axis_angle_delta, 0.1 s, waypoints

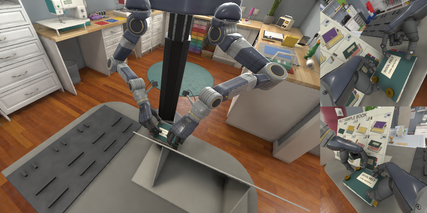R 441 -27 44, 12 69 -72, 99 -7 11, 45, tips 16 17 124, 24 77 125, 7 77 125, -10 40 66, -22 39 59. L 501 57 52, 0 -1 -100, -66 76 -1, 39, tips 15 -18 125, 23 -72 125, 6 -72 125, -10 -40 66, -21 -39 59. Base. Camera 883 -4 597, -73 -5 -69, -13 99 7

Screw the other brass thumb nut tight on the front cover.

right position: 0.0 0.0 0.7; rotation: -0.01 0.13 -0.99 3.1; gripper: 4.5; thumb: -0.2 -0.1 0.0; index: 0.0 0.0 0.0; middle: 0.0 0.0 0.0; ring: 0.0 0.0 0.0; little: 0.1 0.0 0.0
left position: -0.1 0.0 0.4; rotation: 0.17 0.08 0.98 1.5; gripper: 3.7; thumb: 0.0 -0.2 0.0; index: 0.0 0.0 0.0; middle: 0.0 0.0 0.0; ring: 0.0 0.0 0.0; little: 0.1 0.0 0.0
base: 0.0 0.0 -0.1
